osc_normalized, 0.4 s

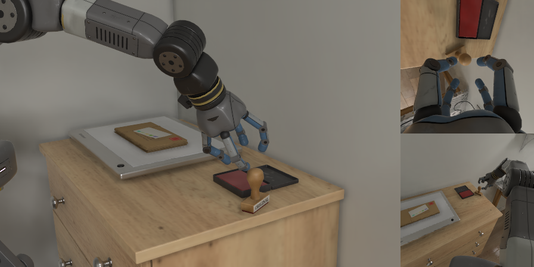R 619 121 114, 34 43 -84, 92 3 39, 52, tips 0 -33 124, 32 0 123, 0 32 123, -32 0 123. Camera 765 -675 385, -26 92 -28, 96 26 -3

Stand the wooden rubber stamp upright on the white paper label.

[0.016, 0.025, -0.079, 0.000, 0.000, 0.000, 0.17, 0.000, -0.001, -0.007, 0.000, 0.000, 0.000, 0.000, 0.000, 0.000, 0.000, 0.000, 0.000]
